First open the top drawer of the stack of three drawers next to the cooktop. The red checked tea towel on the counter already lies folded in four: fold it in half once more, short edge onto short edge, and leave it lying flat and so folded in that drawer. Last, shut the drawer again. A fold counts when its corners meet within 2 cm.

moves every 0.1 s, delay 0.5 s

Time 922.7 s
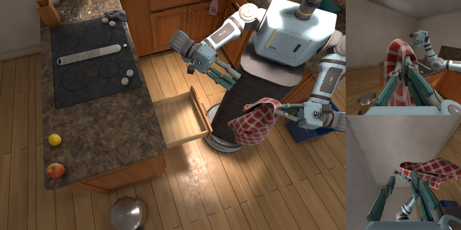C564 R549633349577514438486599505040e528672414 L589648326402500521521486597003e663695349

R496515503513503487500
R496516502513502487500
R497517502513502487500
R498517501514503487500
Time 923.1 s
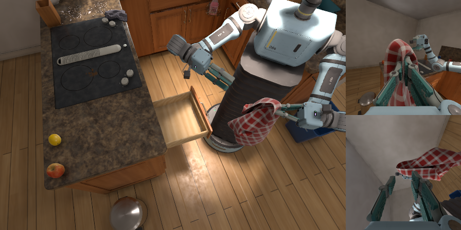C564 R546638350577512437505597524040e527676418 L589648326402500521521486597003e663695349

R500517502514503487500
R499516502513502487500
R499517501513501487500
R499517500513501487500
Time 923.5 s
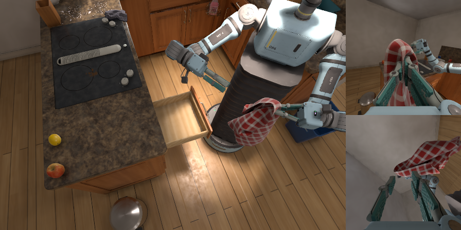C564 R544645351576509436525587542040e526680423 L589648326402500521521486597003e663695349

R500517500513501487500
R500517500513501487500
R501517500513501486500
R502516500513501486500
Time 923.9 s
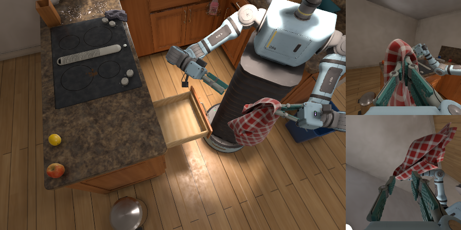C564 R544652352575507435542571556040e527685428 L589648326402500521521486597003e663695349

R502516500514501487500
R502516500513501487500
R502517499513501487500
R502518499513501487500
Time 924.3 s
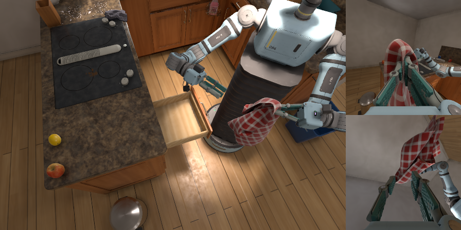C564 R544660352575504435556549567040e528690431 L589648326402500521521486597003e663695349

R502516499512501488500
R502512499510500490500
R502507499506500495500
hold
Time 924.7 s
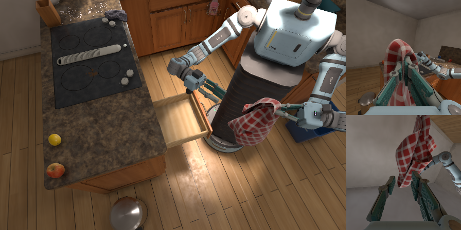C564 R544667352575501434564523573040e530694434 L589648326402500521521486597003e663695349

hold
hold
R500507500500500500520 L503507498497502496500
R501515500 L505515496494503491500
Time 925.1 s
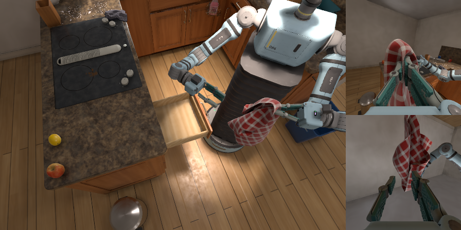C564 R545673351575500433567500575040e533697435 L589648326402500521521486597003e663695349

R502518499 L506519494493503489500
R502518499 L507520493492503488500
R502517499 L507520493491503488500
R502517500 L507520493492503488500
R502517500 L506519493492503488500
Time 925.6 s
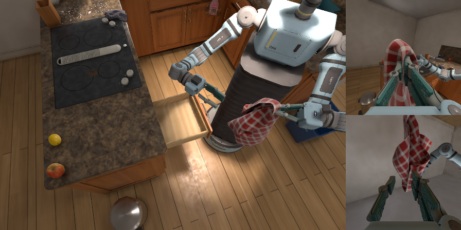C564 R545674351574500433567500574040e533698436 L589649326403502522522488597003e663695348

R502517499 L506519493492504487500
R502517499 L506519494491504487500
R502517500 L507520494491503488500
R502517500 L507518494492502489500
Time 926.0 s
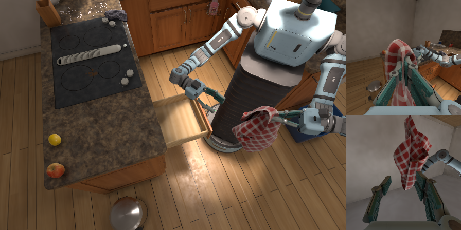C564 R546682350574500433567500574060e536701436 L592658323405520525525495597003e664691345

R502515500 L506515494494502490500
R501510500 L504509497
L502503499498500498500
L501500500499500499500
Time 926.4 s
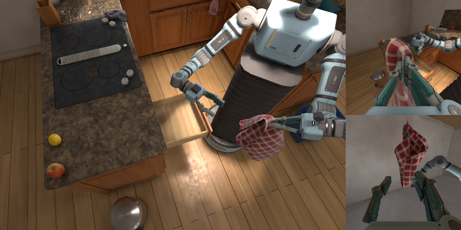C564 R547689350575500433567500575060e538703436 L594666320412539527530501595003e663687343

L500499501
hold
hold
hold
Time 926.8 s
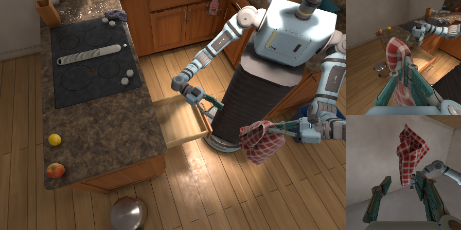C564 R547695350575500433567500575060e540705437 L596672318419552526533505594003e661685342

hold
hold
hold
hold
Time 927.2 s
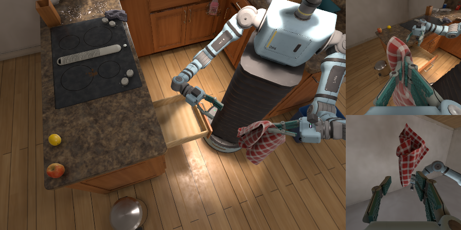C564 R547696350574500433567500574060e540705437 L597673318419553525534506594003e661685342

hold
hold
hold
hold
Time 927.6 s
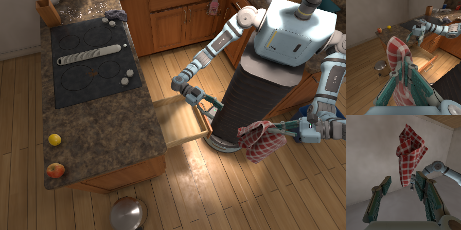C564 R547696350574500433567500574060e540705437 L596673318419553525534506594003e661685342

hold
hold
hold
hold
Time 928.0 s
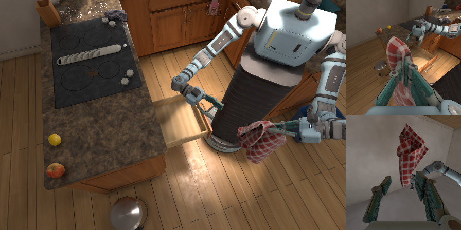C564 R547695350574500433567500574060e540705437 L596673318419553525533506594003e661685342

hold
hold
hold
hold
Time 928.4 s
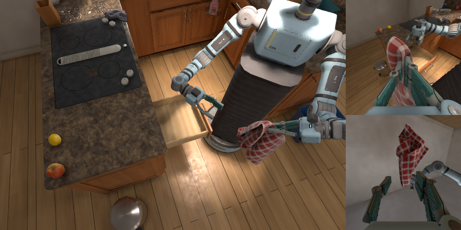C564 R547695350574500433567500574060e540705437 L596673318419553525533506594003e661685342

hold
R500500501501500494480 L498495500500500501500
R500501501503500489500 L495491500501500503500
R499501501505500485500 L495490501501500503500
R499501501506500483500 L495490501501500503500
R499501501506500483500 L494489501501500503500
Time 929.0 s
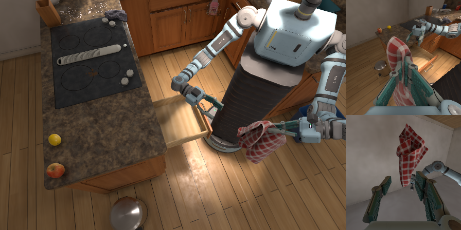C564 R547695350574500433567500574060e540705437 L596673318419553525533506594003e661685342

R500501501506500483500 L494489501501500504500
R500501502505500482500 L494490500500500504500
R500501502505500482500 L494490500500500503500
R500501501506500483500 L495489501501500503500
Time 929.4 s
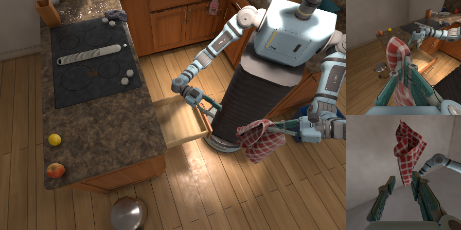C564 R547696350574491433565484574040e541706437 L595669318418550526533506594003e660684342

R500500499506500483500 L495488501501500503500
R500500499505500482500 L495488501501500503500
R500501499505500482500 L495489501501500503500
R501501499505498483500 L495489500501500504500
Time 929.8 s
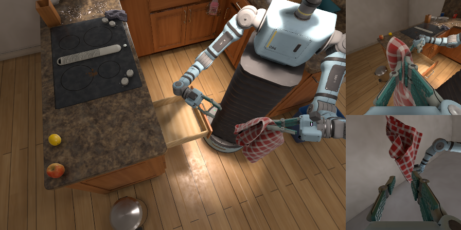C564 R547696351570478432558462572040e543708438 L592665318415546527533506594003e659682342

R502500499504497483500 L494489500501500504500
R502499499502495483500 L494489500500499503500
R502500498501494483500 L495489500500499503500
R503500497500493483500 L495488500501500503500
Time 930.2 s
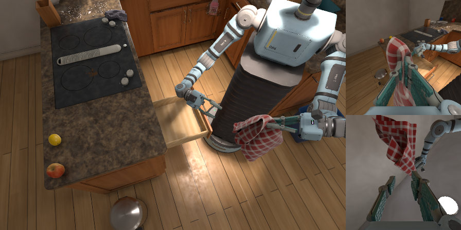C564 R547697351563467430546443568040e547711439 L590660319414542528533506594003e657680341

R504500496500493484500 L494489500501500503500
R505499496501493484500 L494490500501500503500
R505498496501493483500 L494490500501500504500
R505499497501493483500 L495489501501500504500
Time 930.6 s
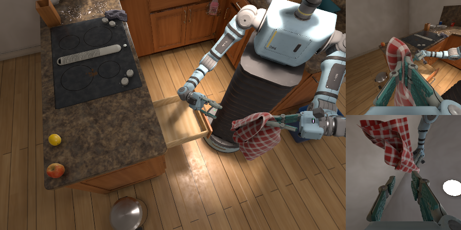C564 R547697350557455431525430567040e550713438 L587656319412538528532507594003e656678341

R504500496500493484500 L495488501500500503500
R504499496500493484500 L495489501500500503500
R504499496501494484500 L494489500501500503500
R504500497501494485500 L494489500501499503500
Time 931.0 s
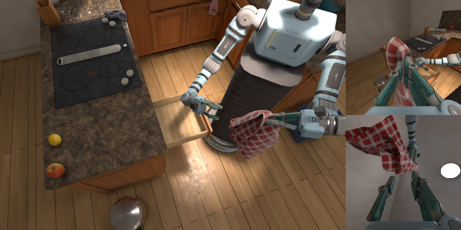C564 R549697348551442436500426568040e554713432 L585651318410534529533506594003e655676340

R503500497500495488500 L495490500501499503500
R502500498500497493500 L497494501
hold
hold
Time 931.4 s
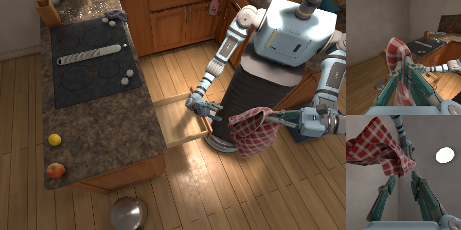C564 R551696347542431441475429566040e558713427 L582647319409530529532507594003e653674340

hold
hold
hold
hold
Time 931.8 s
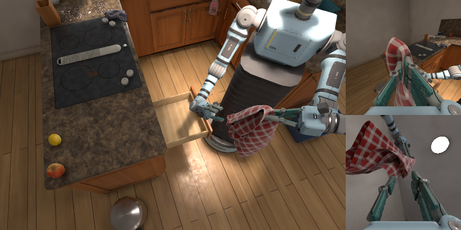C564 R552696346534425443461433564040e562714424 L580644319408526529532507595003e652672340

hold
hold
hold
hold
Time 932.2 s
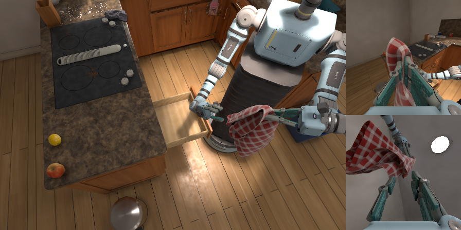C564 R552696346534425443461433564040e562714424 L580644319408526529531507595003e652672340

hold
hold
R499494496498502499490
R498489491496504498500
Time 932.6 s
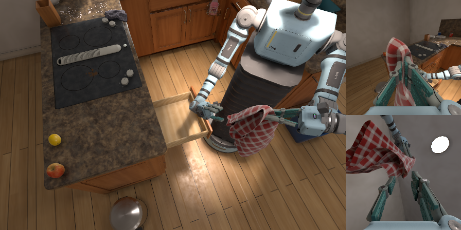C564 R552696346534426443461433564040e562714425 L580644319408526529531507595003e652672340

R498487488496505498500
R498488487496505498500
R497488488496505497500
R497488489496505497500
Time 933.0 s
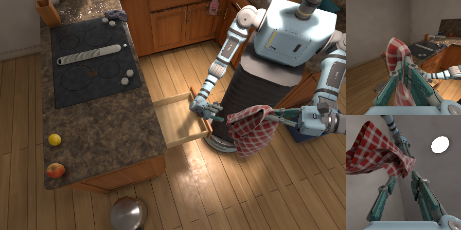C564 R552696346534425443462433564039e562714425 L580644319408526529531507595003e652672340

R499488490496505498500
R500490491497504498500
R500492492
R501492493499501500500
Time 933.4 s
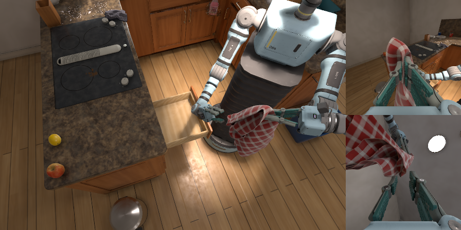C564 R551691341528421446464439571030e563712419 L580644319408526529531507595003e652672340

R502492493
R502493493
R502494493
R502494493
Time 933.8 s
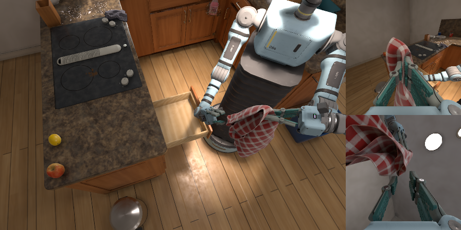C564 R550686336522417449467444576030e564709414 L580644319408526529531507595003e652672340

R503494493
R503494494
R501496496
R500498499
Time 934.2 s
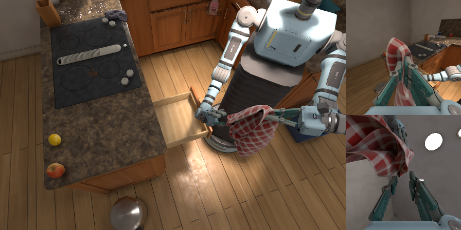C564 R551683333522417449467445577030e564707412 L580644319408526529531507595003e652672340

hold
hold
hold
R501498497
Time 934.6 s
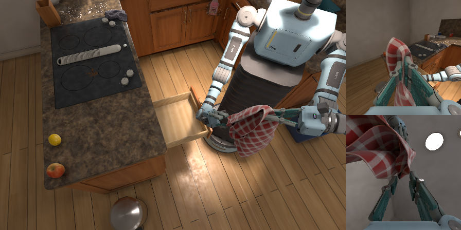C564 R552681330522417449467445577030e565706410 L580644319408526529531507595003e652672340

R501496494
R501494493
R501494494
R501493496
R500493499
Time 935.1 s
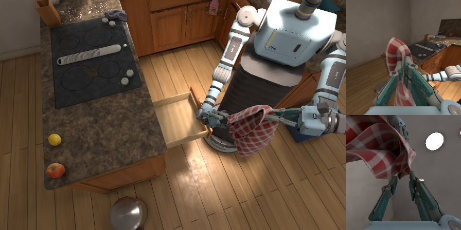C564 R552680330522417449467445577030e565706409 L580644319408526529531507595003e652672340

R500492500
R501492500
R502492500
R501493500
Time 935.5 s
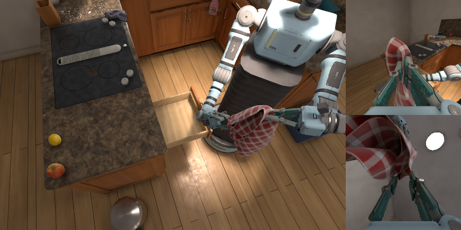C564 R552678327522417449467445577030e564704407 L580644319408526529531507595003e652672340

R501493501
R501492501
R500494501
hold
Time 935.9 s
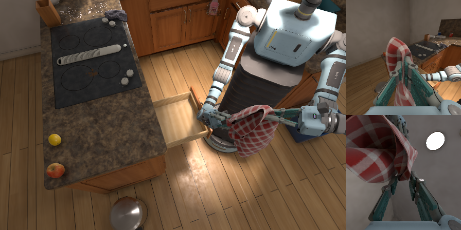C564 R552675327522417449467445577030e565705408 L580644319408526529532507595003e652672340

hold
hold
hold
hold
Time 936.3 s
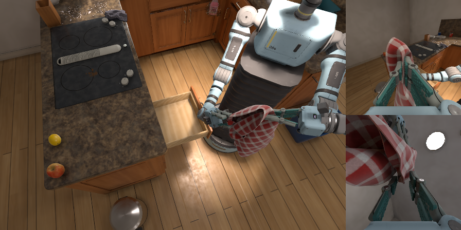C564 R553672327522417449467444576030e566706409 L580644319408526529532507595003e652672340

hold
R500500501500500500490
R500500501500500500490
R500500500500500500490
R501500500500500500490
R501500500500500500490
hold
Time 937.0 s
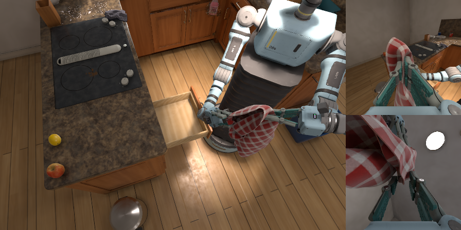C564 R553671327522417449467445577030e566706409 L580644319408526529531507595003e652672340

R500499500500500500497
hold
R500500501
R500500501
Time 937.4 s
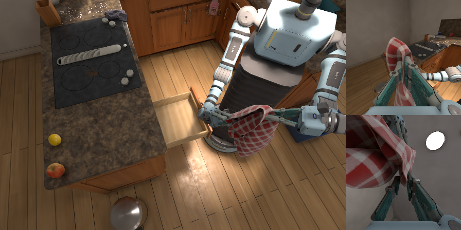C564 R553671327522417449467445577013e566706409 L580644319408526529531507595003e652672340

hold
hold
hold
hold
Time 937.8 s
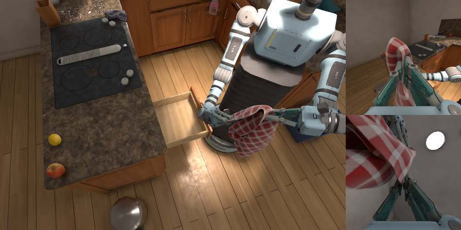C564 R553671327522417449467444576004e566706409 L580644319408526529531507595003e652672340

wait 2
L503495500
L507491499
L508490498
L507490498500501501500
L506490498
L506491498
L504494500
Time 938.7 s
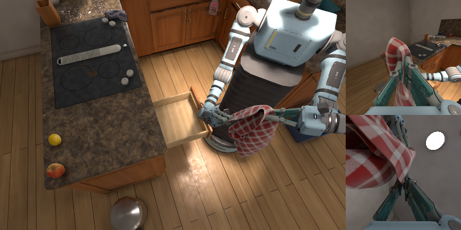C564 R553671327522417449467444576004e566707409 L581643319408526529531507595003e652672340

hold
hold
hold
hold
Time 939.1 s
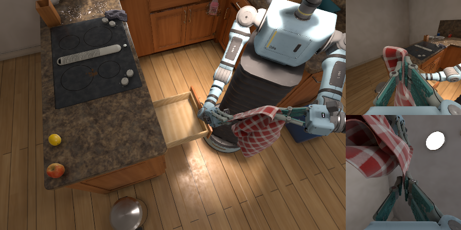C564 R553671327522417449467444577004e566707409 L584639318408526530532507594003e654669338

hold
hold
hold
hold
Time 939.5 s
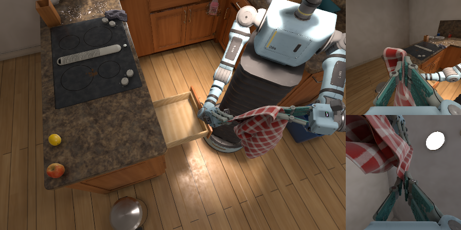C564 R553671327522417449467445577004e566706409 L585638317408526529532507594003e654668338

hold
hold
hold
hold
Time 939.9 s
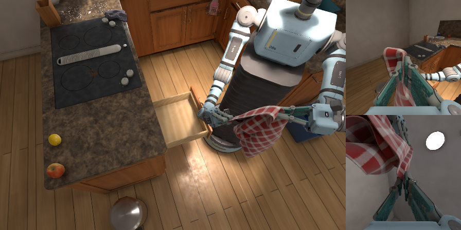C564 R553671327522417449467445577004e566706409 L585638317408526529532507594003e654668338

hold
hold
hold
hold
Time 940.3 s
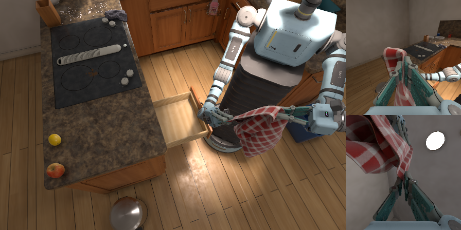C564 R553671327522417449467445577004e566706409 L585638317408526529532507594003e654668338

hold
hold
hold
hold
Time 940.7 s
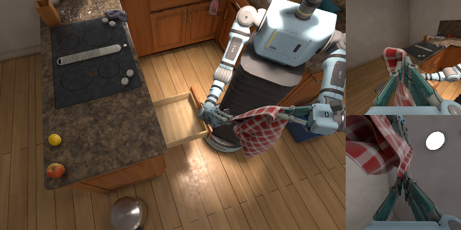C564 R553671327522417449467444577004e566706409 L585638317408526529532507594003e654668338

hold
hold
hold
hold
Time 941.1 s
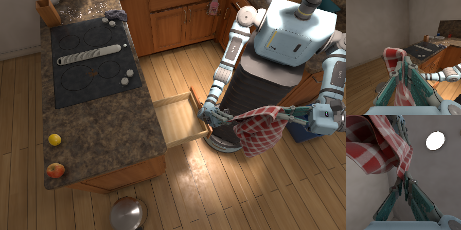C564 R553671327522417449467445577004e566706409 L585638317408526529532507594003e654668338

hold
hold
R500500500500500500505
hold
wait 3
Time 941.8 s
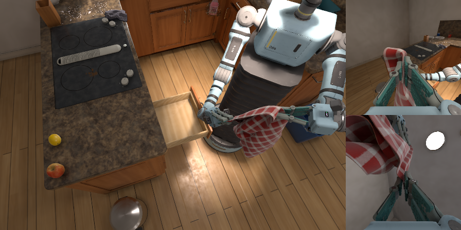C564 R553671327522417449467445577004e566706409 L585638317408526529532507594003e654668338

R500500501
hold
hold
hold
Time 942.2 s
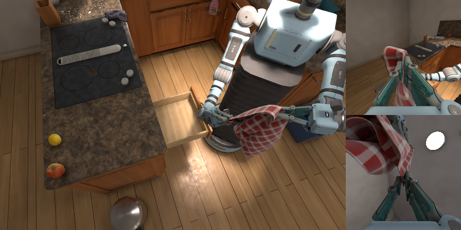C564 R553671327522417449467444576009e566706409 L585638317408526529532507594003e654668338

L502497500
L504494499
L505493499
L505493499
L505493499
L505494499
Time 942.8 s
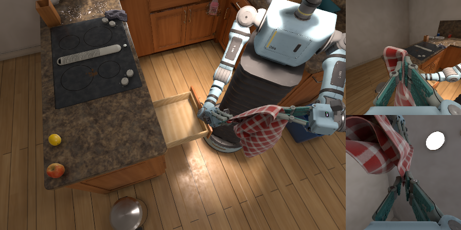C564 R553671327522417449467444576009e566706409 L585638317408526529532507594003e654668338

L504494499
L504494499
L504494498
L504494498
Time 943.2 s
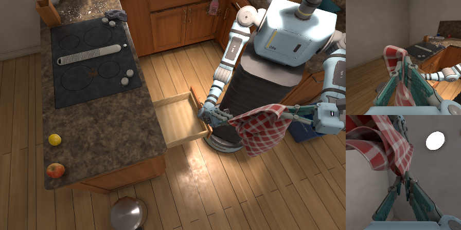C564 R553671327522417449467444576009e566706409 L587635317408526529532507594003e655666337

L504493499
L504493500
hold
hold
